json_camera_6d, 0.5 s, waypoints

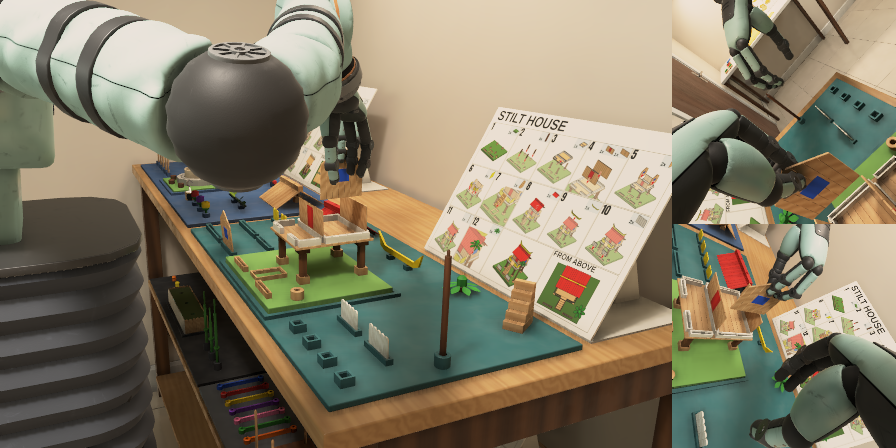R 11 -67 797, 0 96 29, 48 -25 84, 40, tips 13 13 104, 18 66 105, 3 65 106. L 10 -105 957, 2 97 23, -39 -20 90, 0, tips 14 -33 104, 18 -43 106, 4 -44 105. Base. Camera 388, 0 -96 -28
{"right": {"position": [0.011, -0.067, 0.797], "rotation": [-0.878, -0.140, 0.457, 0.478, -0.254, 0.841], "gripper": 0.040, "thumb": [0.013, 0.013, 0.104], "index": [0.018, 0.066, 0.105], "middle": [0.003, 0.065, 0.106]}, "left": {"position": [0.010, -0.105, 0.957], "rotation": [-0.920, 0.112, -0.376, -0.391, -0.201, 0.898], "gripper": 0.000, "thumb": [0.014, -0.033, 0.104], "index": [0.018, -0.043, 0.106], "middle": [0.004, -0.044, 0.105]}, "base": [0.000, 0.000, 0.000]}

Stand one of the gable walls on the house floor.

{"right": {"position": [0.011, -0.067, 0.798], "rotation": [-0.878, -0.139, 0.457, 0.478, -0.254, 0.841], "gripper": 0.040, "thumb": [0.013, 0.012, 0.104], "index": [0.018, 0.065, 0.105], "middle": [0.003, 0.065, 0.106]}, "left": {"position": [0.017, -0.082, 0.955], "rotation": [-0.919, 0.115, -0.377, -0.393, -0.199, 0.898], "gripper": 0.000, "thumb": [0.015, -0.041, 0.101], "index": [0.018, -0.037, 0.103], "middle": [0.004, -0.041, 0.104]}, "base": [0.000, 0.000, 0.000]}
